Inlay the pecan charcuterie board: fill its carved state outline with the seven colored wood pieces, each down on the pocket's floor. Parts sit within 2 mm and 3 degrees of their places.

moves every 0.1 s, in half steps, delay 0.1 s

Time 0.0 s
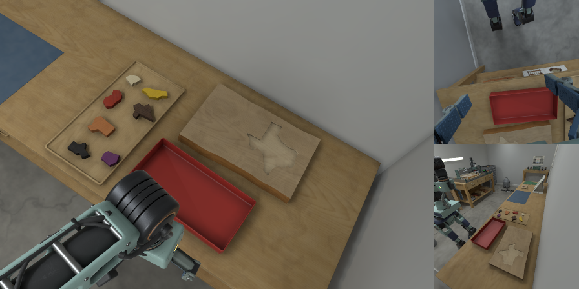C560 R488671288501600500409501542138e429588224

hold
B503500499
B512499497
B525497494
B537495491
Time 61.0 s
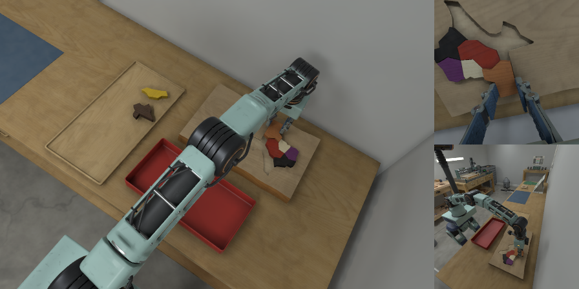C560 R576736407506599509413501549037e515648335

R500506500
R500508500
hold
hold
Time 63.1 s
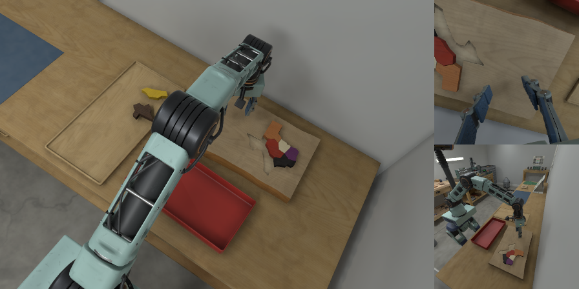C560 R534725412501600507401502486064e496623333

R391498513496454501500
R389502512496454501500
R388506513497454500500
R391508510497454500500
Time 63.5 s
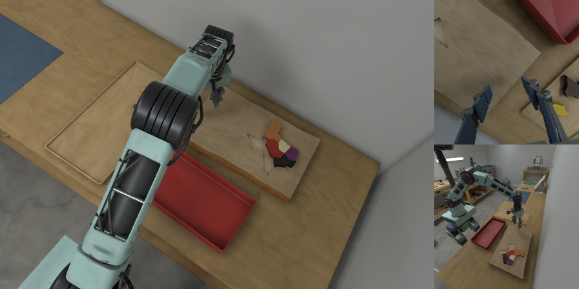C560 R509725415500600504412502452064e488620334

R391508510497454500500
R389512512497454500500
R392518512497454500500
R408524510499458498500
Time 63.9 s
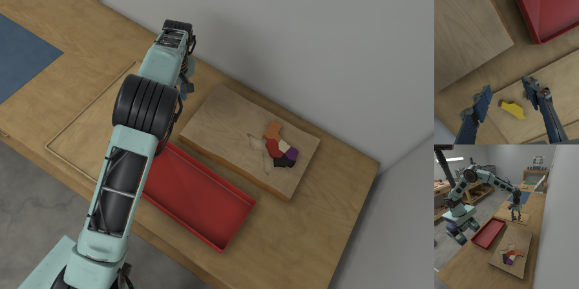C560 R485727417500600502434502425064e480620337

R426524507499464498500
R451526504499474498500
R471524504500482500500
R487514502
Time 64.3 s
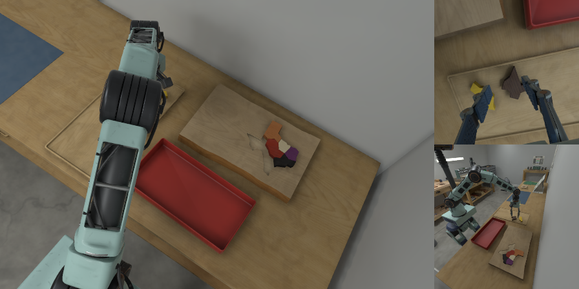C560 R471733419501600501455502411064e476623340

R496504501
R500500500500500500500
hold
R500504500
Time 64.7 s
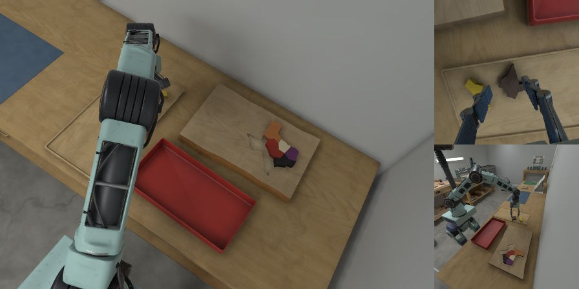C560 R469734419501600501457502410064e475623341

R499522498
R497538500498500501500
R498540501
R500530500
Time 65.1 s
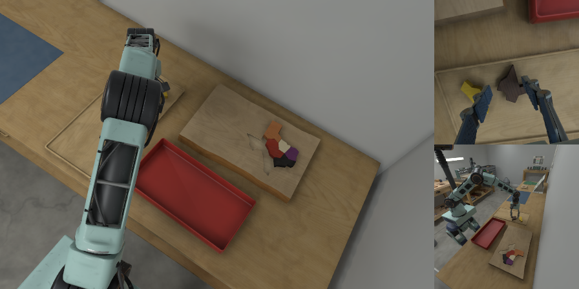C560 R469740419500600500457500410064e476627343

R500514500
hold
hold
R500500500500500500460
R500500500500500500460
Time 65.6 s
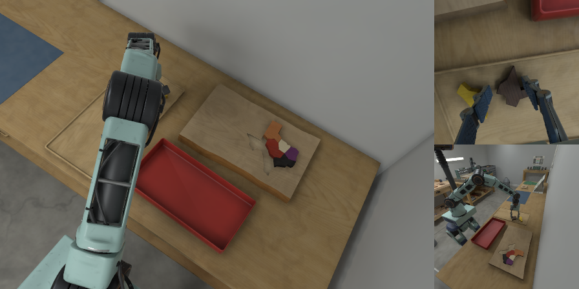C560 R469742419500600501457501410064e476627344

R500500500500500500460
R500500500500500500460
R500500500500500500490
R500500500500500500490
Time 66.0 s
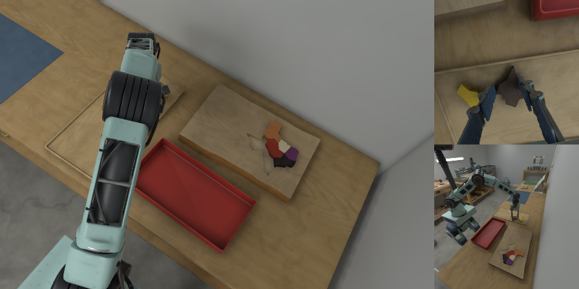C560 R469742419500600501457501410048e476627344

R500500500500500500490
hold
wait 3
R500488500
R500474500
